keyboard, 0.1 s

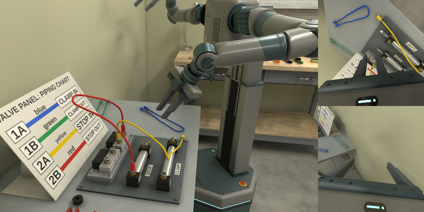R -115 66 1731, -68 64 -36, -57 -16 80, 128. L 13 387 809, -50 83 24, 45 48 -75, 28. Base. Camera 549, 0 41 91, 100 0 0

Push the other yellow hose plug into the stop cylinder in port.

L> d8 f3 w4 i3 q2 l4
